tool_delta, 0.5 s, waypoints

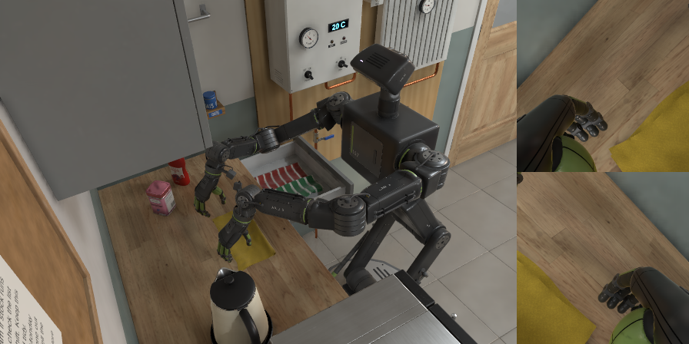R -253 1009 1070, 18 98 12, -80 21 -56, 57, tips 15 11 124, 21 83 125, 4 83 125, -13 84 122, -28 86 109. L -160 1010 872, 22 97 7, 93 -23 29, 57, tips 15 -11 124, 21 -83 125, 4 -83 125, -13 -83 122, -28 -85 109. Base. Camera 2002, -6 62 78, 100 9 0

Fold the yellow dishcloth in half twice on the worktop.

R497489502499498485498t500501500i500499500m500499500r500499500l500499500 L499508502509498493492t500495500i500503500m500502500r500503500l500503500
